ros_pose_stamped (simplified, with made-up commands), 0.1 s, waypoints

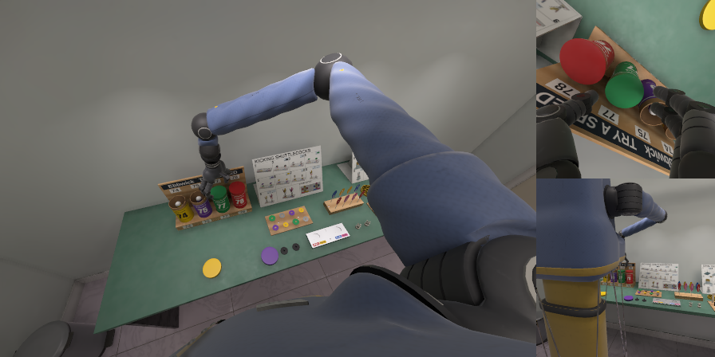R 738 46 239, 12 8 -99, -58 82 -1, 90, tips 0 -57 177, 15 55 178, -15 55 178. Base. Camera 134 -26 931, 63 -20 -75, -30 -95 0
pose: {position: {x: 0.7385, y: 0.0457, z: 0.2392}, orientation: {x: -0.302, y: 0.951, z: 0.018, w: 0.070}}
gripper: {position: 0.0896}
thumb: {thumb_x: 0.0000, thumb_y: -0.0570, thumb_z: 0.1765}
index: {index_x: 0.0152, index_y: 0.0550, index_z: 0.1779}
middle: {middle_x: -0.0152, middle_y: 0.0552, middle_z: 0.1780}
base: {forward: 0.0000, left: 0.0000, turn_left: 0.000}

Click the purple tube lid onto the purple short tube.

pose: {position: {x: 0.7108, y: 0.0314, z: 0.2407}, orientation: {x: -0.305, y: 0.950, z: 0.020, w: 0.066}}
gripper: {position: 0.0901}
thumb: {thumb_x: 0.0000, thumb_y: -0.0574, thumb_z: 0.1765}
index: {index_x: 0.0152, index_y: 0.0546, index_z: 0.1779}
middle: {middle_x: -0.0152, middle_y: 0.0556, middle_z: 0.1780}
